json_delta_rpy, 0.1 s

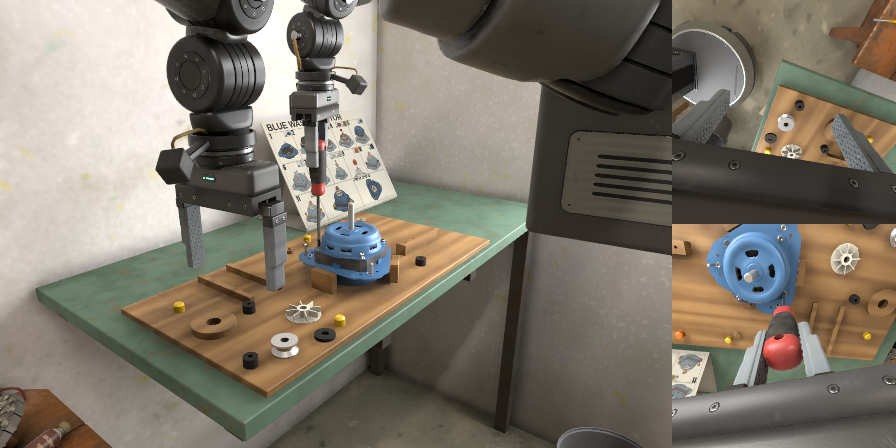R 557 -92 251, 1 0 -100, -22 98 0, 31. L 421 271 204, 0 0 -100, 100 1 0, 110. Base. Camera 39 647 430, 51 -80 -32, -84 -54 -1

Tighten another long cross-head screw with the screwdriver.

{"right": {"position": {"x": 0.0, "y": 0.8, "z": 0.2}, "rotation": {"roll": -0.1, "pitch": 0.2, "yaw": 12.8}, "grip": 0.00}}
